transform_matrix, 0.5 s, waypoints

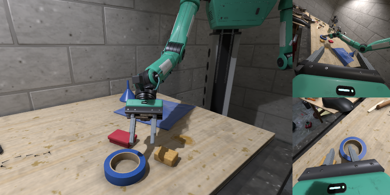R 775 -434 77, 78 5 -63, 6 -100 -1, 46. L 473 116 307, 23 -97 -7, -88 -24 40, 110. Camera 1143 -364 323, -94 -15 -31, -15 99 -1
right matrix: 0.625 0.063 0.778 0.775 0.034 -0.998 0.053 -0.434 0.780 -0.007 -0.626 0.077; gripper: 0.046
left matrix: 0.410 -0.882 0.234 0.473 0.031 -0.242 -0.970 0.116 0.912 0.405 -0.072 0.307; gripper: 0.110

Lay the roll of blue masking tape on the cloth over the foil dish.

right matrix: 0.623 0.063 0.780 0.800 0.027 -0.998 0.059 -0.435 0.782 -0.015 -0.624 0.038
left matrix: 0.410 -0.882 0.234 0.473 0.032 -0.242 -0.970 0.116 0.912 0.405 -0.071 0.307
